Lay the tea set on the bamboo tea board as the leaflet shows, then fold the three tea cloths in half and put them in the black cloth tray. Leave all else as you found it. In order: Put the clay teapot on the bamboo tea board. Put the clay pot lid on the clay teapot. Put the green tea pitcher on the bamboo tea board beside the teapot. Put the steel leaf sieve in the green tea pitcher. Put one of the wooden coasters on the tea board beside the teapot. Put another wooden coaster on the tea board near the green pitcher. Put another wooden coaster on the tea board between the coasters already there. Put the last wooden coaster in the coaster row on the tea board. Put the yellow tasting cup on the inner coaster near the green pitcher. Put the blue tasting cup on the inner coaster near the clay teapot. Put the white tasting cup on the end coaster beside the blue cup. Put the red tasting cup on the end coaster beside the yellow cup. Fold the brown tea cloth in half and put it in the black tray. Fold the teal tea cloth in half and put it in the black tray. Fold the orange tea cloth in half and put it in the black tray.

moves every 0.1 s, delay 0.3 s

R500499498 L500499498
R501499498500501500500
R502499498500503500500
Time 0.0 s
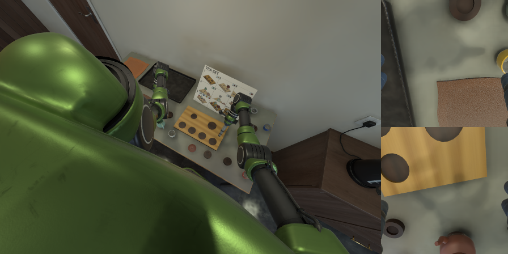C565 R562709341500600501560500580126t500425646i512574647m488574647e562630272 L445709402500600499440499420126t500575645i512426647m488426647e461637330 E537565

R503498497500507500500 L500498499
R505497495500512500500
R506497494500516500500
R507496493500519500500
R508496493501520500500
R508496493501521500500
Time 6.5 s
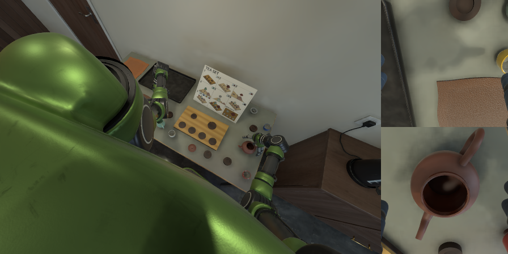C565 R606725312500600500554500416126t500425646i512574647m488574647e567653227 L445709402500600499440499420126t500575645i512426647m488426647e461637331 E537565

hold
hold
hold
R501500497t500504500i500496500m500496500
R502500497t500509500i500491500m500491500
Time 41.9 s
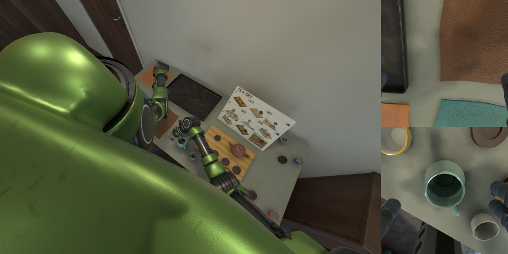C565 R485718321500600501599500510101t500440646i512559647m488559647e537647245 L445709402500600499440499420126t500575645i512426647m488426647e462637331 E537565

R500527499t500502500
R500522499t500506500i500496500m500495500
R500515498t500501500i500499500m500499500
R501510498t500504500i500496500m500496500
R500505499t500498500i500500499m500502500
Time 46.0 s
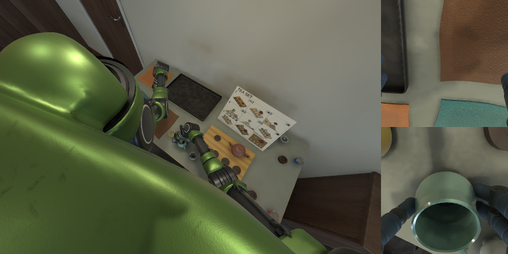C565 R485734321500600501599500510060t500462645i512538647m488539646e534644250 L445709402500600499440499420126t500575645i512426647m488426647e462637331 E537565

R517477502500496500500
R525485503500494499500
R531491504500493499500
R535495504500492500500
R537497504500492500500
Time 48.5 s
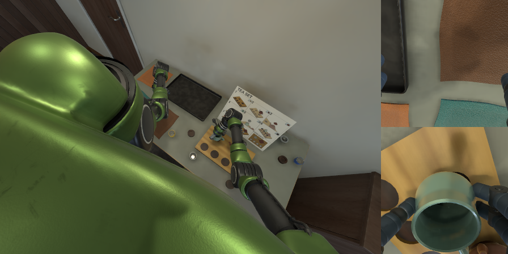C565 R549724330500600502584499554060t500462645i512538646m488539646e557642256 L445709402500600499440499420126t500575645i512426647m488426647e461637331 E537565

hold
hold
hold
hold
R499499498
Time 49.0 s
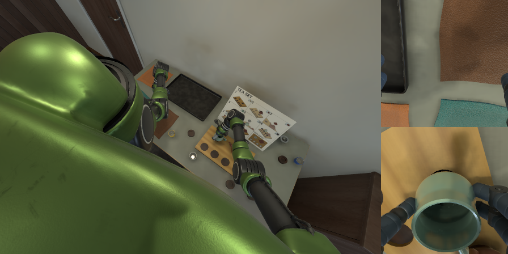C565 R552727330500600501583499556060t500462645i512538646m488539646e559641259 L445709402500600499440499420126t500575645i512426647m488426647e461637331 E537565

R498500498
hold
R498501499
R499501499
R500502499
R500503499
R500503499
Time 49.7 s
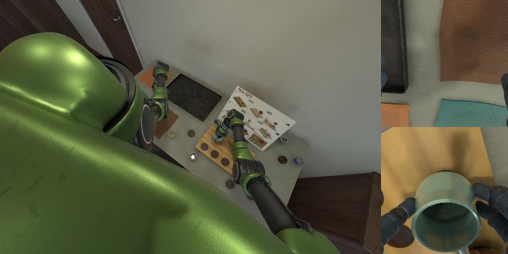C565 R552727330500600501583499556060t500462645i512538646m488539646e558641259 L445709402500600499440499420126t500575645i512426647m488426647e461637331 E537565

R500503498
R500502498
R500501498
R500501498
hold
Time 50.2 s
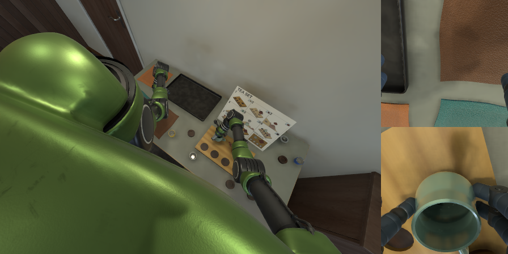C565 R552729330500600501583499556060t500462645i512538646m488539646e558640260 L445709402500600499440499420126t500575645i512426647m488426647e461637331 E537565

R500501499
hold
R500500499
R500500499
hold
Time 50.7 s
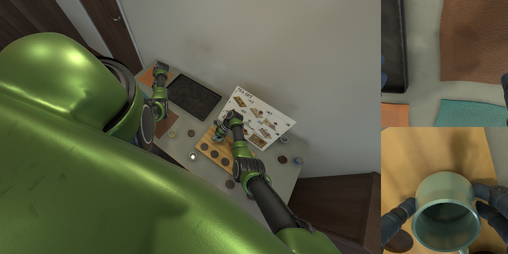C565 R552730330500600501583499556060t500462645i512538646m488539646e558640260 L445709402500600499440499420126t500575645i512426647m488426647e461637331 E537565

R500500499
R501500498
R501501498
hold
R500499498
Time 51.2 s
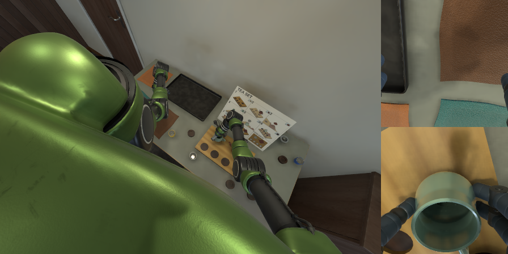C565 R552730330500600502583499556060t500462645i512538646m488539646e558639261 L445709402500600499440499420126t500575645i512426647m488426647e461637331 E537565

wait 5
Rt500513498m500489499
Rt500506500i500495500m500495500
Rt500499500i500501500m500501500
Rt500498500i500502500m500502500
Rt500498500i500502500m500502500
hold
hold
Rt500494500i500506500m500506500
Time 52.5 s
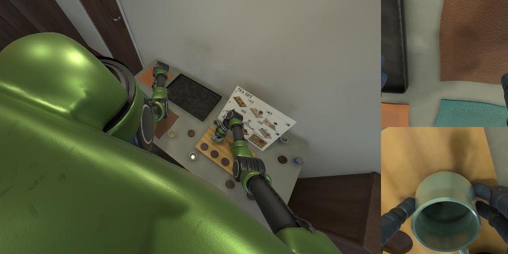C565 R552730330500600501583499556064t500460645i512540647m488541646e559639261 L445709402500600499440499420126t500575645i512426647m488426647e461637331 E537565

hold
Rt500494500m500504500
hold
hold
Ri500501500
Rt500495500i500506500m500506500
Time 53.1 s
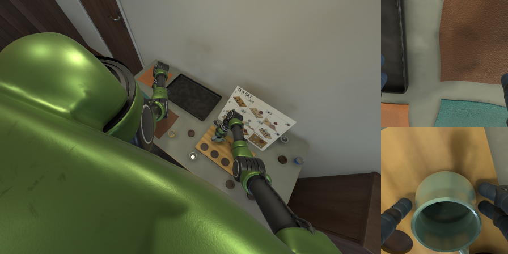C565 R552731330500600501583499556076t500453645i512546647m488546647e559639261 L445709402500600499440499420126t500575645i512426647m488426647e461637331 E537565

hold
Rm500505500
Rt500499500i500501500m500501500
R500497499t500498500i500501500m500501500
R500494499t500499500
R500489499t500497500i500503500m500502500
R500482498t500499500i500501500m500501500
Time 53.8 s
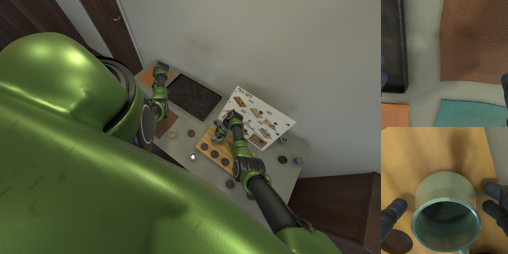C565 R552731330500600501583499556086t500448645i512551647m488551647e559639261 L445709402500600499440499420126t500575645i512426647m488426647e461637331 E537565

R500475498500501500500t500497500i500504500m500504500
R499471497500503500500m500503500
R499469498500508500500
R499472498500512500500i500501500
R499476498500515500500t500499500
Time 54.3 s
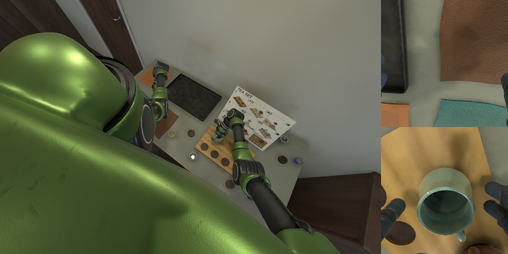C565 R552724330500600502583499555091t500446646i512554647m488554647e558641258 L445709402500600499440499420126t500575645i512426647m488426647e461637331 E537565

R499481498499515500500
R500486499500512500500
R500490499500509500500
hold
hold
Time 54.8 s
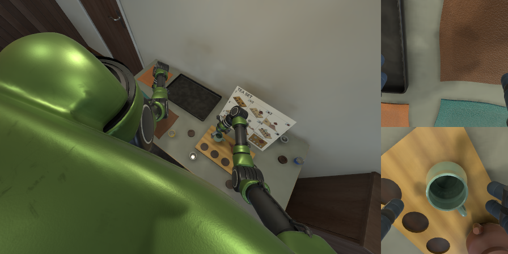C565 R551714330500600501592499540094t500444646i512555647m488555647e558645252 L445709402500600499440499420126t500575645i512426647m488426647e461637331 E537565

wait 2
R502497498500502500500 L501499497500502500500
R504495497500505500500 L503499496500505500500t500499500i500501500m500501500
R508491495500509500500 L506498494500510500500t500495502i500504502m500504502
R511488493500514500500t500501500 L509497492500514500500t500497500i500503500m500503500
R515485492500517500500i500499500 L511497490500518500500t500492503i500506502m500506502
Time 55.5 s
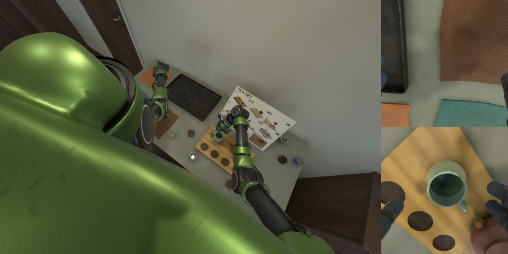C565 R551712330500600501594499534094t500444646i512555647m488555647e558646250 L445709402500600499439499420126t500575645i512426647m488426647e461637331 E537565

R517483491500520500500i500500499 L513498489500521500500t500499499i500501499m500501499
R519483490500521500500i500499500m500499500 L513498489501523500500t500495501i500503501m500503501
R520484488500522500500 L514498490501523500500t500488502i500509502m500509502
R523486485500522500500 L514498489500523500500t500499500i500501500m500501500
R528489481500521500500 L514498488500523500500t500491502i500508502m500508502
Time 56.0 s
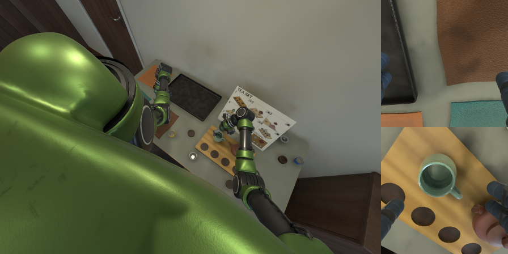C565 R556707328501600501599499515093t500444646i512555647m488555647e559648245 L448708399500600499425499434120t500569647i512431648m488431648e464641325 E537565

R533493477501521500500 L515498488500523500500t500505498i500496498m500496498
R537496473501521500500 L514497488501523500500t500493501i500504501m500504501
R538498470500522500500 L514497489501523500500t500506497i500496498m500496498
R539498470500522500500 L514497488500523500500t500498500i500502500m500502500
R539499470500522500500 L514498489500523500500t500487501i500511501m500511501
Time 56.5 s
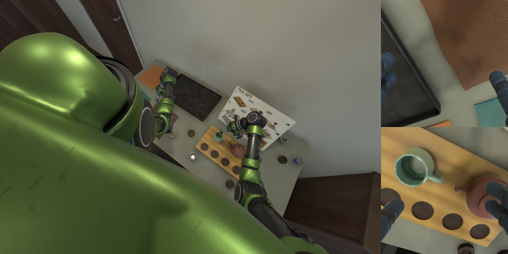C565 R566702323501600501599500484093t500445646i512554647m488554647e561652236 L454708395500600499407500463107t500561648i512437649m488437649e467647315 E537565

R539499471500521500500 L515498489500523500500t500501499i500501499m500501499
R539498472500521500500 L514498489500523500500t500497500i500501500m500501500
R538498471500521499500 L514498490501523500500t500492499i500506500m500506500
R539498472500522499500 L514498490501523500500t500502499i500498499m500498499
R540499472500521499500 L514498489501523500500t500494500i500505500m500505500
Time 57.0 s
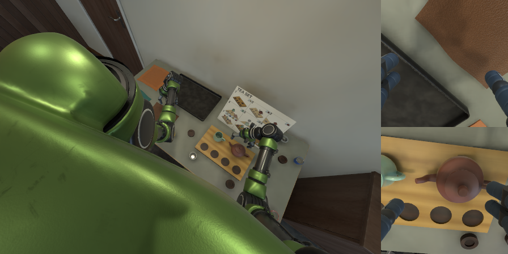C565 R582702311500600501589500454093t500445646i512554647m488554647e561655225 L460707392500600499400500496096t500555648i512442649m488442649e468651306 E537565

R541500475500521500500 L514498489500524500500t500506499i500496499m500496499
R543502477499521500500 L514498489500524500500t500505498i500499498m500499498
R546503480499522500500 L514498489500523500500t500501499i500499499m500499499
R549504482500522499500 L514498490501523500500t500502499i500500499m500500499
R551504483500522499500 L514498490500523500500t500495500i500503500m500503500
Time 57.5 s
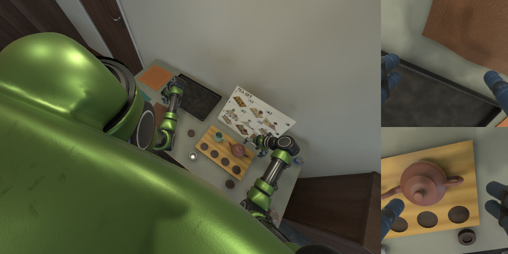C565 R599701300501600501571500429093t500445646i512554647m488554647e561656218 L466707388500600500404500529095t500555647i512442648m488442648e469654297 E537565

R552504483500521499500 L514498490500523500500t500500499i500502500m500502500
R552504483500521499500 L514498490500523500500t500496500i500503500m500503500
R552504483500521499500 L513499489501523500500t500501500
R553503484500522499500 L513498489501523499500
R553503484500521500500 L513498489500523499500t500500499i500499500m500499500
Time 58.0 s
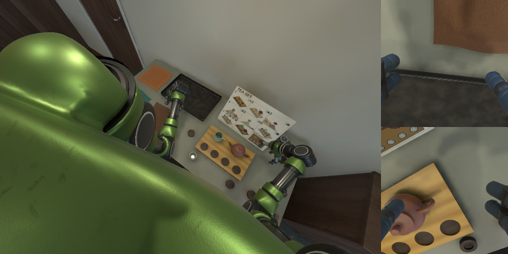C565 R619703293500600500545500411093t500445646i512554647m488554647e565655218 L472706384499600500419499559096t500556646i512443647m488443647e468655289 E537565

R551502485500520500500 L512498490500522499500t500495500i500502500m500502500
R546503487500518499500 L511499491500520500500t500499500
R535502490500515499500 L508499493500515500500t500495501i500505500m500505500
R524502493500511499500 L505499494500510500500t500502500i500501500m500501500
R513501495
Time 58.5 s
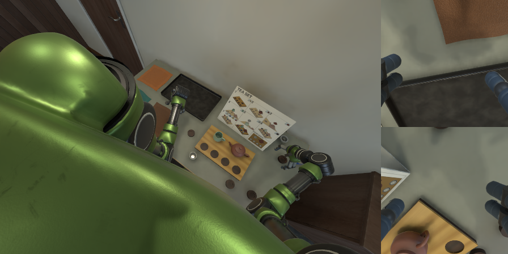C565 R641705287500600500516500401093t500445646i512554647m488554647e573654221 L478706380499600500443500582094t500555645i512444647m488444647e466656282 E537565

hold
L500499499500501499500
hold
hold
hold
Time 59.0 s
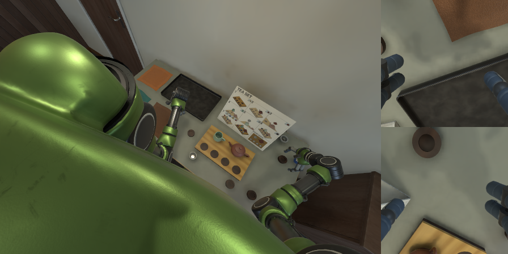C565 R652706284501600500502500400093t500445646i512554647m488554647e578652222 L480705378499600500456499590091t500555646i512447647m488447647e466657279 E537565

hold
hold
R498499500 L498500499
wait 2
L499499499
hold
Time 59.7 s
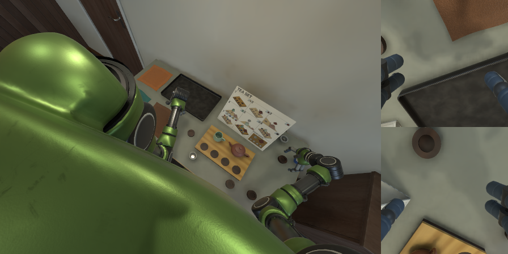C565 R652706284501600500501500400093t500445646i512554647m488554647e578652222 L480705378500600500456500590091t500555645i512446647m488446647e466657279 E537565

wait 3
Re501504501 Le500504501
Re501507501 L499499499e500508502
Re502511501 Le501511502
Re502513501 Le501513503
R500498500e502514502 Le501515503
Re503517502 Le501518504
